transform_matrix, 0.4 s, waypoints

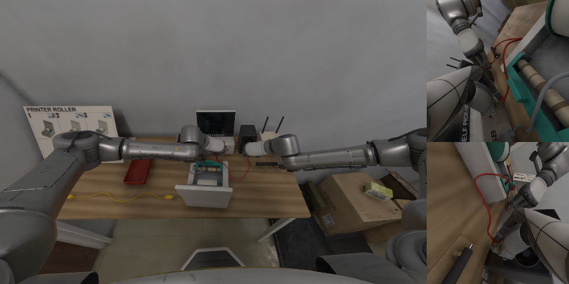R 589 -211 902, 50 -3 -87, 7 100 0, 0, tips 17 39 134, 17 60 136, 7 48 68, -11 46 60. L 598 -46 906, 36 -1 -93, 3 100 0, 0, tips 17 -40 134, 17 -60 136, 7 -49 68, -11 -47 60. Base. Head -3 48. Camera 135 -6 1521, 66 -3 -75, -5 -100 0
right matrix: -0.863 0.069 0.501 0.589 0.061 0.998 -0.033 -0.211 -0.502 0.002 -0.865 0.902; gripper: 0.000; thumb: 0.017 0.039 0.134; index: 0.017 0.060 0.136; middle: 0.007 0.048 0.068; ring: -0.011 0.046 0.060
left matrix: -0.934 0.028 0.357 0.598 0.027 1.000 -0.010 -0.046 -0.357 0.001 -0.934 0.906; gripper: 0.000; thumb: 0.017 -0.040 0.134; index: 0.017 -0.060 0.136; middle: 0.007 -0.049 0.068; ring: -0.011 -0.047 0.060
base: 0.000 0.000 0.000
head: -0.052 0.838

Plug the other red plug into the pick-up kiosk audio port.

right matrix: -0.861 0.070 0.504 0.591 0.061 0.998 -0.034 -0.211 -0.505 0.002 -0.863 0.896; thumb: 0.021 0.053 0.129; index: 0.020 0.045 0.130
left matrix: -0.934 0.025 0.357 0.599 0.023 1.000 -0.009 -0.046 -0.358 0.000 -0.934 0.900; thumb: 0.016 -0.049 0.132; index: 0.019 -0.052 0.133; middle: 0.007 -0.049 0.067
